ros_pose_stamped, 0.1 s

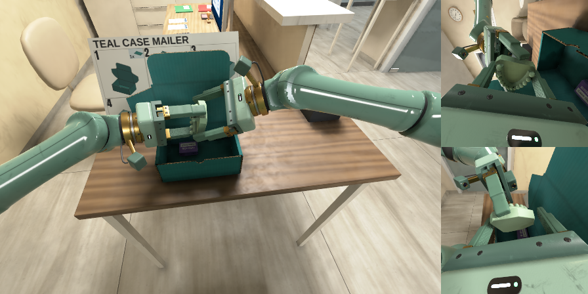R 544 -10 175, 19 90 -39, 95 -6 31, 91. L 534 -6 173, 17 -98 -11, 31 16 -94, 74. Base. Head -8 48. Camera 192 -11 461, 66 -9 -74, -14 -99 0
right_pose: {position: {x: 0.5443, y: -0.0104, z: 0.1750}, orientation: {x: -0.549, y: -0.629, z: -0.480, w: 0.269}}
right_gripper: {position: 0.0915}
left_pose: {position: {x: 0.5339, y: -0.0060, z: 0.1730}, orientation: {x: 0.061, y: 0.744, z: -0.644, w: 0.168}}
left_gripper: {position: 0.0738}
base: {forward: 0.0000, left: 0.0000, turn_left: 0.000}
head: {pan: -0.138, tilt: 0.838}

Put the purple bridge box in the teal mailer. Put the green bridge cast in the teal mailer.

right_pose: {position: {x: 0.5425, y: -0.0212, z: 0.1783}, orientation: {x: -0.549, y: -0.628, z: -0.481, w: 0.270}}
left_pose: {position: {x: 0.5339, y: -0.0057, z: 0.1733}, orientation: {x: 0.061, y: 0.743, z: -0.644, w: 0.169}}
left_gripper: {position: 0.0638}
base: {forward: -0.0001, left: 0.0000, turn_left: 0.000}
head: {pan: -0.135, tilt: 0.838}
